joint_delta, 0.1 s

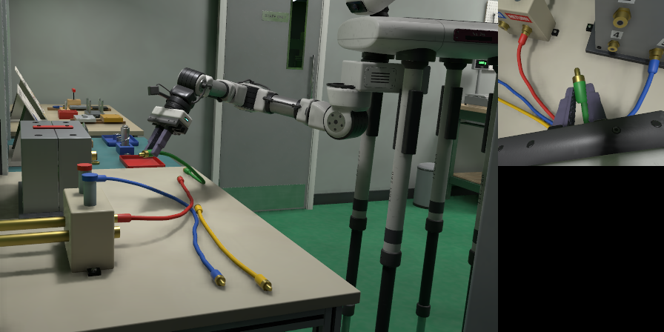R joints 47 95 -79 110 -95 63 21, 795 163 1010, 43 43 -79, 70 -71 -1, 17. Torso joints 610. Base. Camera 698 1577 1281, -11 -97 -21, -99 10 6

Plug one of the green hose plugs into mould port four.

R466501440463389490653483 B500500500
